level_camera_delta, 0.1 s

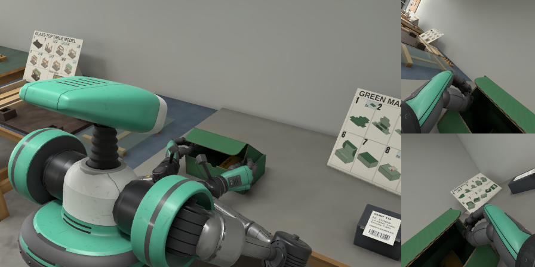R 135 722 1114, 29 18 94, 94 -24 -24, 1, tips 15 38 124, 22 56 127, 7 52 125, -10 43 56, -22 42 51. L -41 719 1232, 76 19 62, 58 24 -78, 0, tips 15 -40 125, 22 -56 126, 6 -52 126, -10 -43 56, -22 -42 51. Base. Camera 1629, -1 48 88, 100 2 0

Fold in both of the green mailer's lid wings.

R498502503499498500502t500500500i499501500m500501500r500500500l500500500 L503502499500502501500t496472487i498517493m499512494r500500500l500500500 B500500500
